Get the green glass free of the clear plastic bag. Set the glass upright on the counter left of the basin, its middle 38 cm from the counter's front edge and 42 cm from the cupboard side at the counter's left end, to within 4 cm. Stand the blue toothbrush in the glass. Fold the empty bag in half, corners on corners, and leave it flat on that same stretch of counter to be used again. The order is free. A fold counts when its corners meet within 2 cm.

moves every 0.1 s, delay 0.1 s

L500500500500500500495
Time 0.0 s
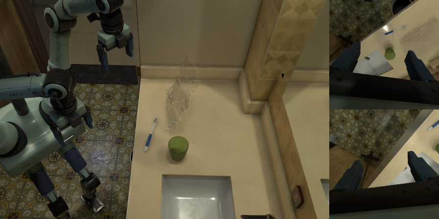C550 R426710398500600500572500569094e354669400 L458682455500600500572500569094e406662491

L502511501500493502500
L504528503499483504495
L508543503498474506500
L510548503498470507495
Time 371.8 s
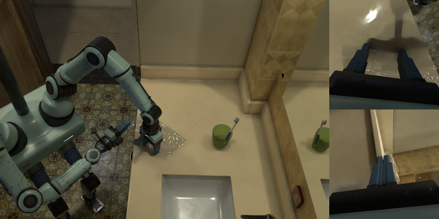C550 R457794477562493578495400495002e366796380 L484794440497600497431500572060e441682467

hold
R501501500506500510500
R501502499511500519500
R502502499514500526500
R503502498515500527500
R504502498515500528500
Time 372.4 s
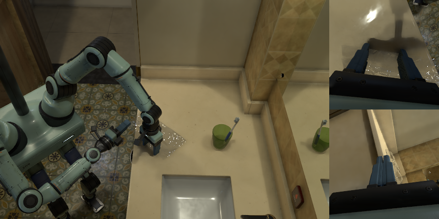C550 R457795477563498578517403483002e368792378 L484794440497600497431500572060e441682467

R504502498515500528500
R504501499515500528500
R503501499515500528500
R503501499515500528500
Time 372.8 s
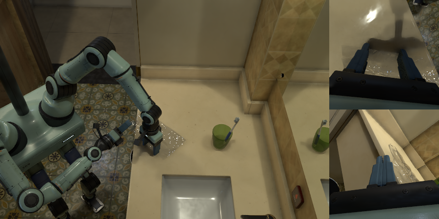C550 R458795476563504578548419466002e372786375 L484794440497600497431500572060e441682467

R503500499515500528500
R503500499515500528500
R503501499514500528500
R503502499514500529500
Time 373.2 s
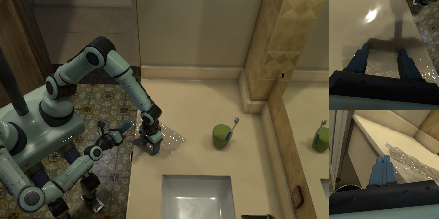C550 R459794476561509579568443454003e375781373 L484794440497600497431500572060e441682467

R503502500515499529500
R502502500515499529500 L500504499
R501502500515499528500
R501503500515500528500
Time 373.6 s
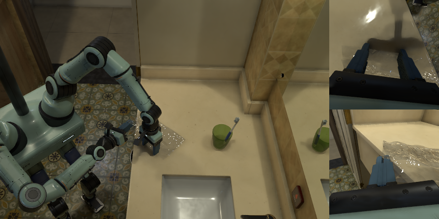C550 R460793475556515581582478447003e379771371 L483794440497600497430500572060e441682467

R502504501515499527500
R501504502510499520500
hold
hold
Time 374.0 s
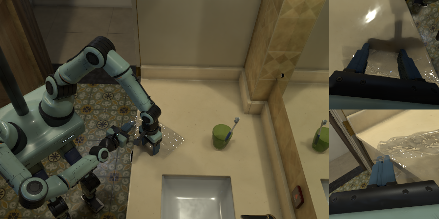C550 R461793474551517584583513446003e384761371 L483794440497600497430499572060e441682467

hold
R498504503497499494500
R498504504493499487500
R497504504490499482500
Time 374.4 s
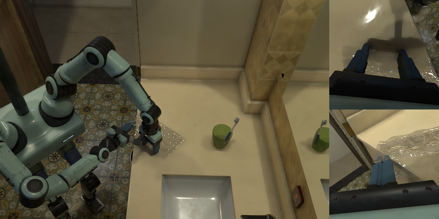C550 R461793474552518584584511446003e383762371 L483794440497600497430499572060e441682467

R497502505489499481500
R497502505489499481500
R497502505489499480500
R496502504489499480500
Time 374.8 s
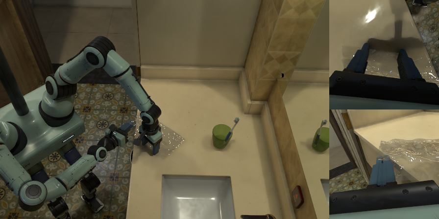C550 R460794475555516582583488446002e380768371 L483794440497600497430500572060e441682467

R496501504489500481514
R497501504492500487510
hold
hold
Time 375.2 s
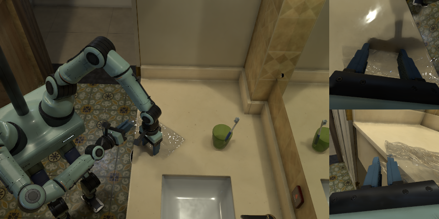C550 R459794476559514580578463449012e377776372 L483794440497600497431500572060e441682467

hold
R501500500
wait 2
R500500499
R498500496
R495500491
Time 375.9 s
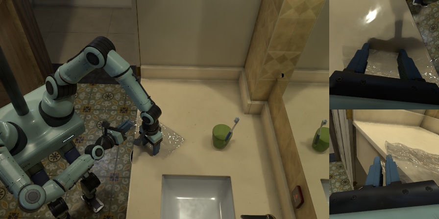C550 R459794476559514580577461450012e377776372 L483794440497600497431500572060e441682467

R492499488
R491498486
R490498487
R491498487
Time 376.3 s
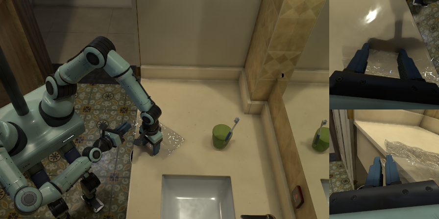C550 R456793472559514580577461450012e373774368 L483794440497600497431500572060e441682467

R491499488
R492499489
R495499492
hold
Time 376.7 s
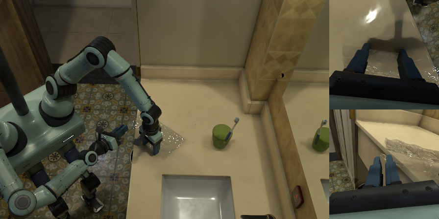C550 R453793468559514580577461450012e370773365 L483794440497600497431500572060e441682467

hold
hold
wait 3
R502501500
hold
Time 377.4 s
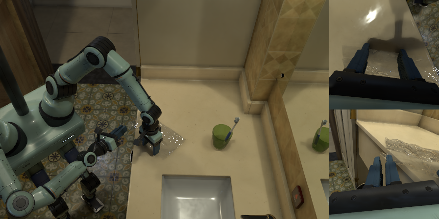C550 R453793467559514580577461450012e370773364 L483794440497600497431500572060e441682467

hold
R500500500
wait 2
L503503503
L506503506
L509503508
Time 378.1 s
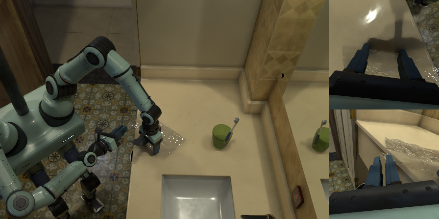C550 R453793467559514580577462450012e370773364 L484794440497600497431500572060e441682468

L508504509
L508503509
L509503509
L509503510
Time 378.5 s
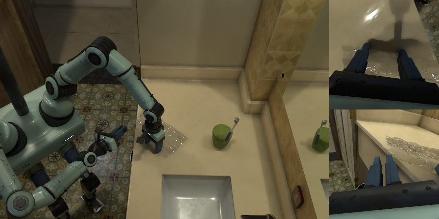C550 R453793467559514580577461450012e370773364 L487794443497600497431500572060e442683469

L509503511
L508503510
L509504510
L509504509
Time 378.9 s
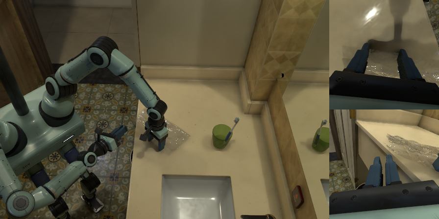C550 R453793467559514580577462450012e370773364 L490794446497600497431500572060e444683470

L509504509
L509504509
L508503509
L506503507
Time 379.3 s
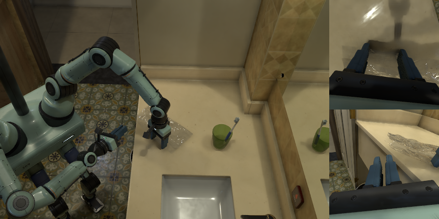C550 R453793467559514580577462450012e370773364 L493794448497600497431500572060e445684470

hold
hold
hold
L504503505
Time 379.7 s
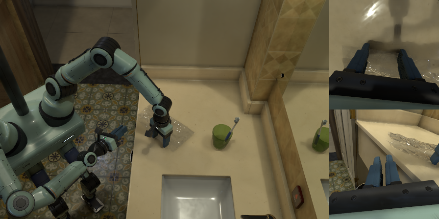C550 R453793467559514580577462450012e370773364 L494794450497600497431500572060e445685471

L508503509
L512503512
L513503512
L512503512
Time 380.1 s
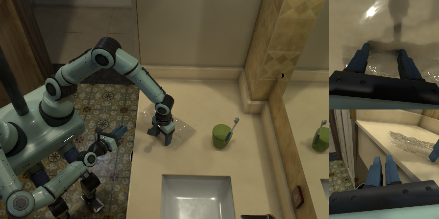C550 R453793467559514580577462450012e370773364 L498794453497600497431500572060e446686472

R500499499 L512502512
R496495496 L511502513
R492490492 L512501512
R490486489 L511501512
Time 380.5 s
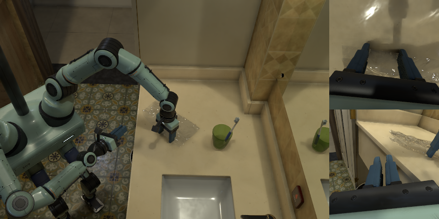C550 R451791466559514580577461450012e369772363 L502794457496600497431500572060e448687473

R491485489500500501503 L512502511
R494484493501501503500 L511502511
R498485496502503506510 L512502511
R503485499504506511500 L511502511
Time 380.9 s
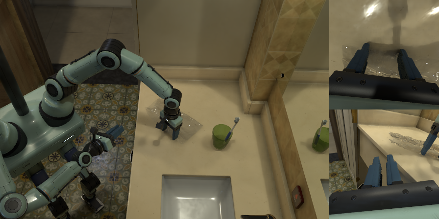C550 R449786463559515579578463449023e367768360 L505794460496600497431500572060e450689474

R506486502505508515508 L511500510
R509487504505510517500 L507492507
R509488505505510518508 L503481503
R511489504504510517500 L499472501501500499500
